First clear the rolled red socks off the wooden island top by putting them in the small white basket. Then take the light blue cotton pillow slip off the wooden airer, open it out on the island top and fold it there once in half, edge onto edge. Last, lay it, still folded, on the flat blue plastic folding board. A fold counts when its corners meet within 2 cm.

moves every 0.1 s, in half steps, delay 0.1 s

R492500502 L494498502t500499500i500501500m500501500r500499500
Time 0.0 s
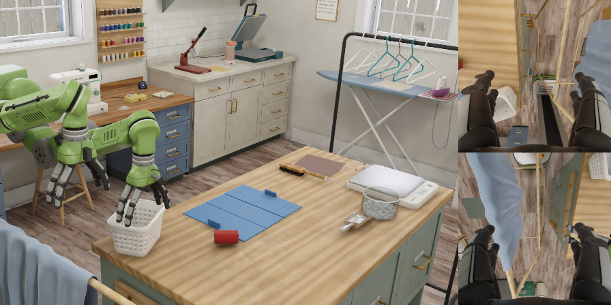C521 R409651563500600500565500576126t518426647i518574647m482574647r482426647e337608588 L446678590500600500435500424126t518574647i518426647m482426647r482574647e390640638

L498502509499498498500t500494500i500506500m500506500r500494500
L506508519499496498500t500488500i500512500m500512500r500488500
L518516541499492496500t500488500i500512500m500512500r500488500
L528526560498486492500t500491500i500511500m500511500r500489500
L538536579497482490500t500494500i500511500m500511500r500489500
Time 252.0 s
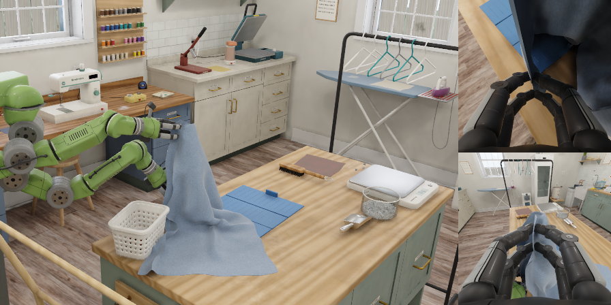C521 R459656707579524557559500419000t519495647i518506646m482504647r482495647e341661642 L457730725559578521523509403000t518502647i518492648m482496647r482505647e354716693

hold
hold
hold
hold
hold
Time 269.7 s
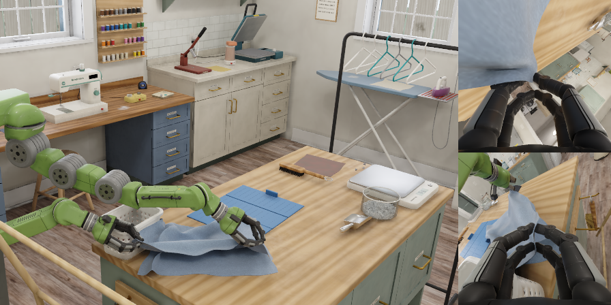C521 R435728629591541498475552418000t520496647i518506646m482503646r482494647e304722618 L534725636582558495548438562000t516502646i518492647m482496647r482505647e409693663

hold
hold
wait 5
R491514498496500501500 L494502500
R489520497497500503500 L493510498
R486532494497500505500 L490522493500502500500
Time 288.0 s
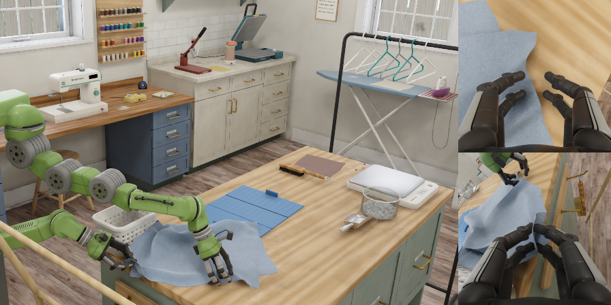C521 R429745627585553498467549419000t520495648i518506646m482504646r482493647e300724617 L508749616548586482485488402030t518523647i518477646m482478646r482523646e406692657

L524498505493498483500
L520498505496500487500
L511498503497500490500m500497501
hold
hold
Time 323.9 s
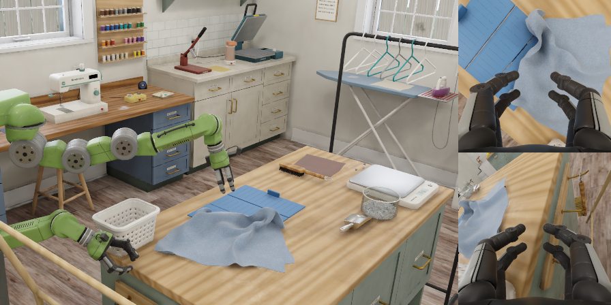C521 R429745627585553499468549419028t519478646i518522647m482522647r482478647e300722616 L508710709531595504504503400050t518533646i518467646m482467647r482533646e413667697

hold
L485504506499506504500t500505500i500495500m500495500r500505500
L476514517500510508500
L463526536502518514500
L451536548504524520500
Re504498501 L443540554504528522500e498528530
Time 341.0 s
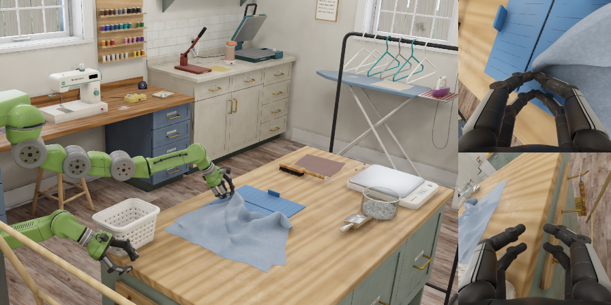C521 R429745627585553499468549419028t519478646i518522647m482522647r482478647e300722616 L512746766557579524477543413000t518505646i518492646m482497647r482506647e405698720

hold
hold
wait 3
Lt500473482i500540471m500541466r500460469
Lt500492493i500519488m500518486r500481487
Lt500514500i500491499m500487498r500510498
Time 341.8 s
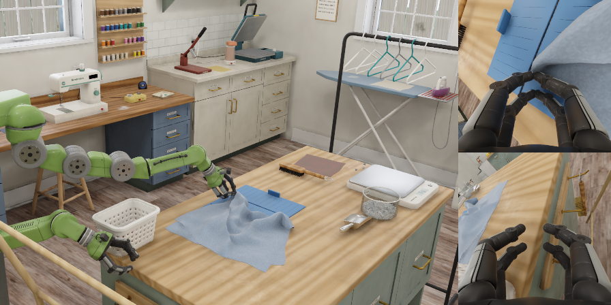C521 R429745627585553499468549419028t519478646i518522647m482522647r482478647e300722616 L513746766558578524477544413000t518505646i518492646m482497647r482506647e405699720

Lt500522501i500480501m500475500r500522500
Lt500523501i500476501m500477501
Lt500514501i500483502
Lt500504500i500493500
Li500499500
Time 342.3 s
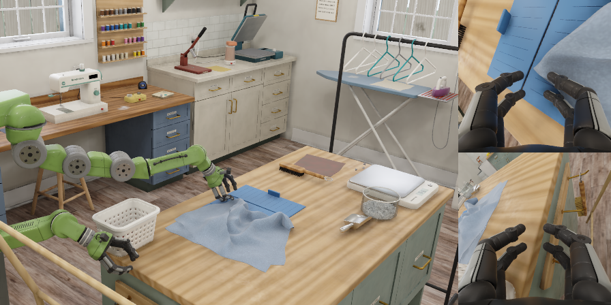C521 R429745627585553499468549419028t519478646i518522647m482522647r482478647e300722616 L513746766558578524477544413042t518530646i518471647m482474647r482526647e405699720

Li500501500
Lt500499500r500502500
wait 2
R498494501e502496501 L496494499r500503500e502488501
R498482501e502484501 L496482499e502476501
R498464499e502470501 L496462499e500466500
R496452499e502462501 L496448499r500500501e500460500
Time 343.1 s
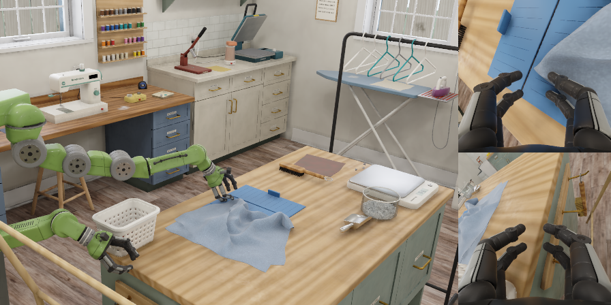C521 R429743627585553499468549419028t519478646i518522647m482522647r482478647e300719617 L513744766558578524477544413040t518528646i518472647m482472647r482529646e405695720

R496458499e502464501 L495454497r500499500e502460499
R496464501e502466501 L495462497e502462501
R498466499e504468501 L496466499e501462502
R498468499e502468501 L496466499e501462502
R498466499e502466501 L496464499e501462502
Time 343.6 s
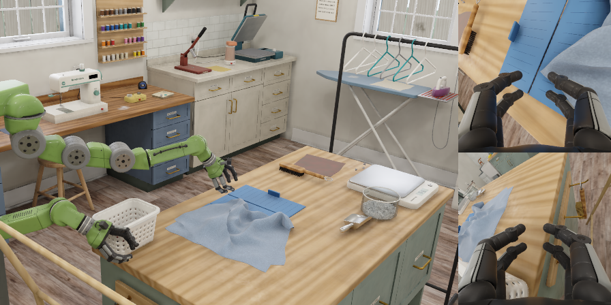C521 R429733627585553499468549419028t519478646i518522647m482522647r482478647e300710616 L513733766558578524477544413040t518528646i518472647m482472647r482528646e405687720

R496470501e501466502 L496470499e500464500
Re502476501 L496482499e500468500
Le500480500
hold
hold
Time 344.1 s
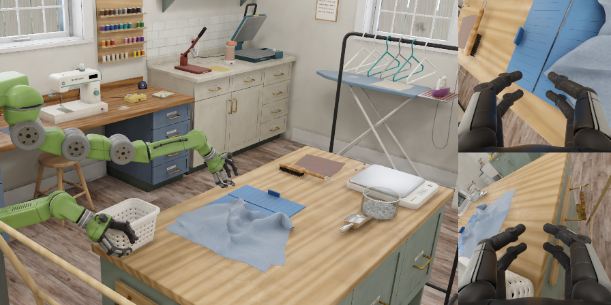C521 R429728627585553499468549419028t519478646i518522647m482522647r482478647e300705616 L513729766558578524477544413040t518528646i518472647m482472647r482528646e405681720

hold
L497490490498498499500t500504500i500496500m500496500r500503500
L500486477496498499500t500509500i500491500m500490500r500509500
L506476457494496500500t500509500i500490500m500490500r500509500
L512470436490494501500i500493500
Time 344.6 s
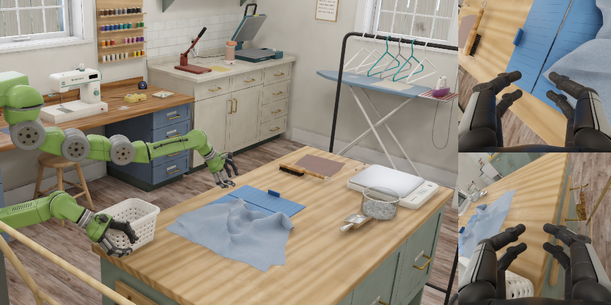C521 R429728627585553499468549419028t519478646i518522647m482522647r482478647e300705616 L513728763558578523478542412051t518534646i518467647m482467647r482533646e406682718

L517464422488494501500
R498498499 L519462415485494500500
L518462413485494500500
L518466411484494501500
L515476408484494503500
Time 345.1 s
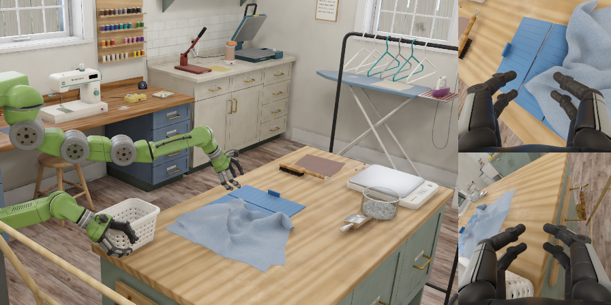C521 R429729627585553499468549419028t519478646i518522647m482522647r482478647e300705617 L519720742557581517483532407059t518538646i518462647m482462647r482537646e410677709

L510488407486494502500
L506496407487496500500
L505500405485496500500
L505502403486496502500
L504500401486496502500
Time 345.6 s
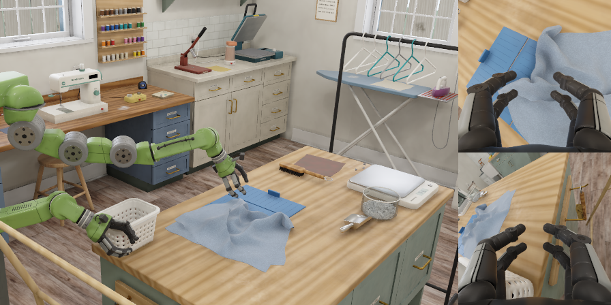C521 R429728627585553499468549419028t519478646i518522647m482522647r482478647e300705617 L522718718555583510488519403059t518538646i518462647m482462647r482537646e412676699

L503506403486496502500
L501508406488496501500
L499512404488496501500
L495520406488498501500
L492524409490500501500
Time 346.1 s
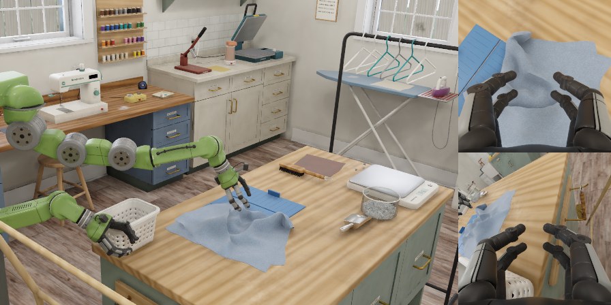C521 R429728627585553499468549419028t519478646i518522647m482522647r482478647e300705617 L523721693553585502491508401059t518538646i518462647m482462647r482537646e413675688

L489528412492500500500
L488526416492500500500
L489524426492500500500
L491518447
L493510469496502501500
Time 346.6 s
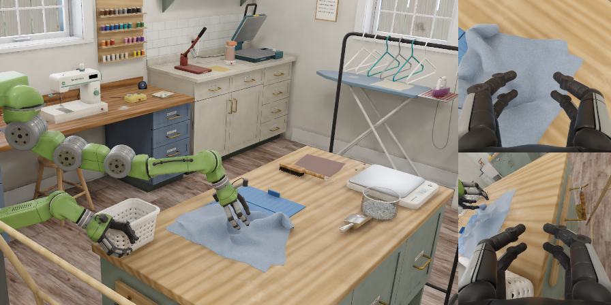C521 R429728627585553499468549419028t519478646i518522647m482522647r482478647e300705617 L522729671552585496491501400059t518538646i518462647m482462647r482537646e412678680

L494500487
L494496495
hold
hold
hold
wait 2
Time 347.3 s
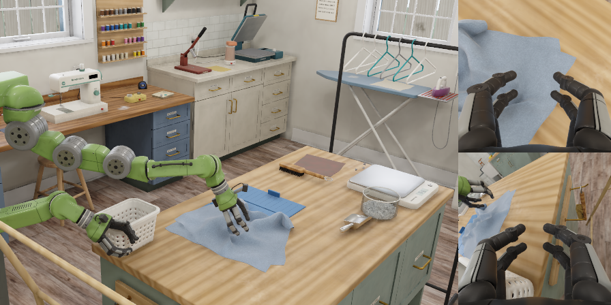C521 R429728627585553499468549419028t519478646i518522647m482522647r482478647e300705617 L522729669552586495491500400059t518538646i518462647m482462647r482537646e412678679

L496496501
Le500506500
L494496502
hold
hold
L499504498500500494500
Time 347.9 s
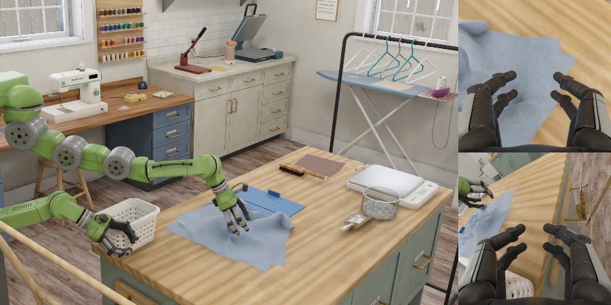C521 R429728627585553499468549419028t519478646i518522647m482522647r482478647e300705617 L522729669552585495491500400059t518538646i518462647m482462647r482537646e412679679

L503512495499500490500
L507530490498500480500
L514540483498502471500
L516552483497502470500
L516548485498502471500
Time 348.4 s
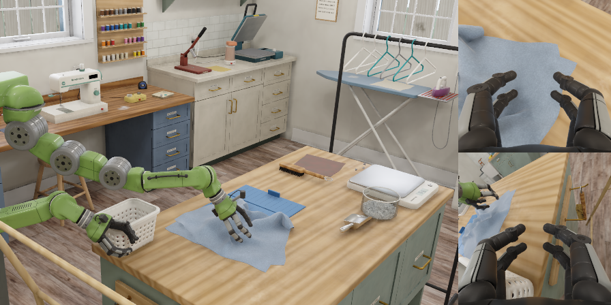C521 R429728627585553499468549419028t519478646i518522647m482522647r482478647e300705617 L526738666566575493490500401059t518538646i518462647m482462647r482537646e407691679

L509544489498502478500
L502536493498502486500
L499528498
L498520501
L496512501
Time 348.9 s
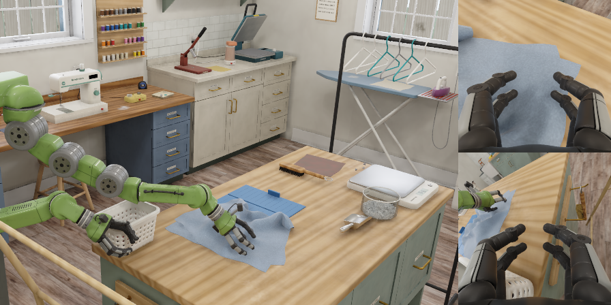C521 R429728627585553499468549419028t519478646i518522647m482522647r482478647e300705617 L528747664573568491489500401059t518538646i518462647m482462647r482537646e406695678

L494508500
hold
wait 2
Lt500497500i500503500m500503500r500497500
Lt500495500i500505500m500505500r500495500
hold
